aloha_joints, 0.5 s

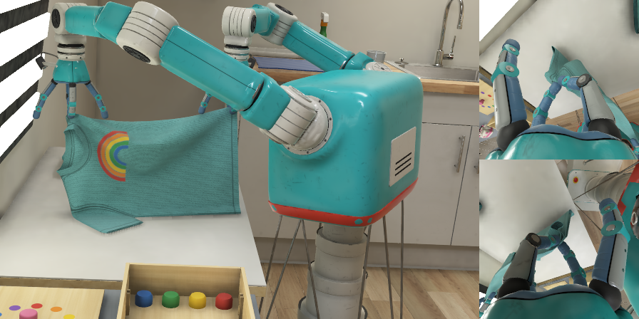R joints 119 22 -68 98 114 -92 -35, 302 61 989, 1 -1 -100, -75 67 -1, 0, tips 0 -7 120, 75 0 121, 0 6 119, -75 0 122. L joints 120 64 -111 72 -57 86 -19, 555 347 977, -1 -1 -100, 73 -68 0, 0, tips 0 7 120, 75 0 122, 0 -4 119, -75 0 122. Torso joints 310. Base. Camera -499 1511 1343, 45 -85 -28, -87 -49 8
[2.086, 1.116, -1.936, 1.250, -0.999, 1.504, -0.337, 0.00, 0.000, 0.007, 0.120, 0.075, 0.000, 0.122, 0.000, -0.004, 0.119, -0.075, 0.000, 0.122, 2.081, 0.378, -1.184, 1.707, 1.989, -1.613, -0.603, 0.00, 0.000, -0.007, 0.120, 0.075, 0.000, 0.121, 0.000, 0.006, 0.119, -0.075, 0.000, 0.122, 0.310, 0.000, 0.000, 0.000]

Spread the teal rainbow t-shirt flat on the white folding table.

[2.112, 1.156, -1.948, 1.272, -0.997, 1.521, -0.260, 0.00, 0.000, -0.015, 0.103, 0.075, 0.000, 0.122, 0.000, 0.025, 0.091, -0.075, 0.000, 0.122, 2.073, 0.426, -1.181, 1.753, 2.001, -1.612, -0.653, 0.00, 0.000, 0.015, 0.102, 0.075, 0.000, 0.121, 0.000, -0.024, 0.091, -0.076, 0.000, 0.122, 0.310, 0.000, 0.000, 0.000]
